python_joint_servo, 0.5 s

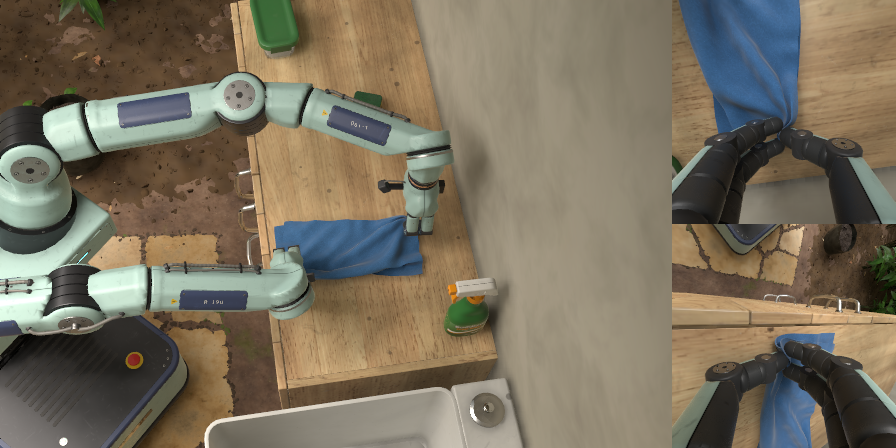R joints -45 97 -22 23 -116 -89 104, 524 403 850, -30 39 -87, -64 59 49, 0, tips 0 -6 173, 15 9 176, -15 9 176. L joints 49 68 63 38 -108 105 -99, 665 649 876, 0 0 -100, -64 77 0, 0, tips 0 6 173, 15 -10 176, -15 -10 177. Torso joints 528. Camera 1002 -119 2509, -25 36 -90, 81 59 1
right.servo_j([-0.784, 1.689, -0.378, 0.398, -2.019, -1.552, 1.808])
right.gripper.move(0.000)
right.move_thumb(0.000, -0.006, 0.173)
right.move_index(0.015, 0.009, 0.176)
right.move_middle(-0.015, 0.009, 0.176)
left.servo_j([0.859, 1.194, 1.106, 0.665, -1.891, 1.825, -1.725])
left.gripper.move(0.000)
left.move_thumb(0.000, 0.006, 0.173)
left.move_index(0.015, -0.010, 0.176)
left.move_middle(-0.015, -0.010, 0.177)
torso.move(0.528)

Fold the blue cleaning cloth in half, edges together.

right.servo_j([-0.849, 1.672, -0.384, 0.467, -2.014, -1.488, 1.798])
right.move_thumb(0.000, 0.014, 0.162)
right.move_index(0.015, -0.010, 0.167)
right.move_middle(-0.015, -0.009, 0.168)
left.servo_j([0.942, 1.124, 1.112, 0.770, -1.855, 1.827, -1.673])
left.move_thumb(0.000, -0.014, 0.162)
left.move_index(0.015, 0.009, 0.167)
left.move_middle(-0.015, 0.009, 0.167)
